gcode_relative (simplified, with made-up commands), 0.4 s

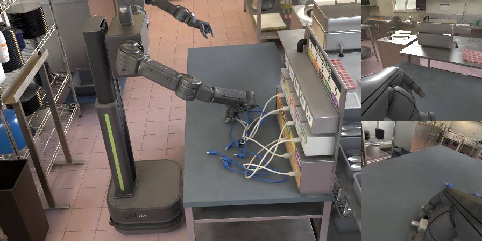R 503 -200 15, -38 -4 -92, -10 99 0, 14, tips 13 20 104, 13 59 106, 5 36 62, -8 34 55, -18 33 50. L 446 355 228, 42 -50 -76, -77 -64 0, 17, tips 13 -19 104, 13 -60 105, 5 -37 62, -8 -34 56, -18 -33 50. Base. Camera 412 -1928 1178, -7 83 -55, 100 2 -9

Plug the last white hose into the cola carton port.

T1 G91 G1 X9.3 Y4.3 Z-0.1 A0.6 B-4.0 C5.2 S14.4
